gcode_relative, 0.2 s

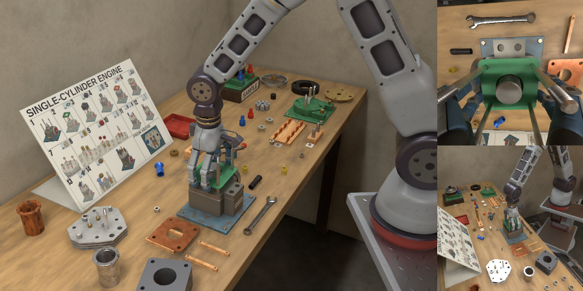R 720 -190 106, -4 -4 -100, 55 83 -6, 92, tips 19 -55 145, 18 52 147, -18 52 147, -18 -53 147. Base. Camera 752 756 761, -4 -85 -52, -100 5 0

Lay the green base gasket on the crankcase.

G91 G1 X0.0 Y-0.7 Z4.3 A0.0 B0.0 C0.0 S76.8
